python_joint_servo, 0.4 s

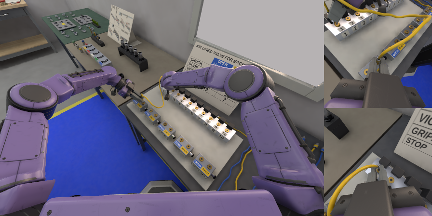R joints 109 1 36 68 -93 -38 97, 727 -62 948, 71 -1 -71, -1 -100 0, 12. L joints 102 24 44 58 17 -78 -83, 599 112 946, -17 -69 -70, -97 24 0, 11. Torso joints 781. Base. Camera 124 -2 1489, 60 -2 -80, -3 -100 0
right.servo_j([1.910, 0.018, 0.632, 1.183, -1.623, -0.671, 1.699])
right.gripper.move(0.012)
left.servo_j([1.775, 0.412, 0.760, 1.014, 0.295, -1.368, -1.451])
left.gripper.move(0.011)
torso.move(0.781)
base.move(0.000, 0.000, 0.000)

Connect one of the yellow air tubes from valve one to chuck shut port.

right.servo_j([1.886, 0.006, 0.620, 1.162, -1.639, -0.659, 1.712])
right.gripper.move(0.000)
left.servo_j([1.745, 0.400, 0.762, 0.988, 0.296, -1.364, -1.465])
left.gripper.move(0.000)
